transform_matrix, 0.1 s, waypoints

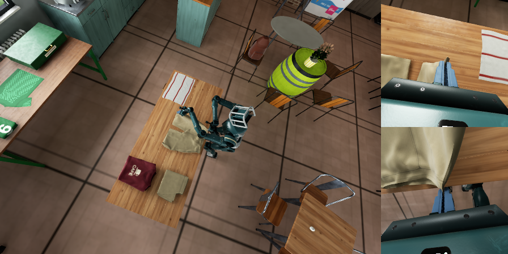R 278 105 910, 7 7 -99, 11 -99 -6, 3. L 710 89 983, 62 5 -79, 1 -100 -5, 4. Base. Camera 496 901 2724, 0 -37 -93, -91 -38 15
right matrix: 0.991 0.114 0.075 0.278 0.109 -0.992 0.070 0.105 0.082 -0.062 -0.995 0.910; gripper: 0.003
left matrix: 0.788 0.011 0.616 0.710 -0.022 -0.999 0.046 0.089 0.616 -0.050 -0.786 0.983; gripper: 0.004
base: 0.000 0.000 0.000

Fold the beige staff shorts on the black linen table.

right matrix: 0.987 0.134 0.089 0.278 0.129 -0.990 0.062 0.132 0.097 -0.049 -0.994 0.931; gripper: 0.002
left matrix: 0.817 0.009 0.577 0.711 0.007 -1.000 0.007 0.126 0.577 -0.002 -0.817 1.009; gripper: 0.006
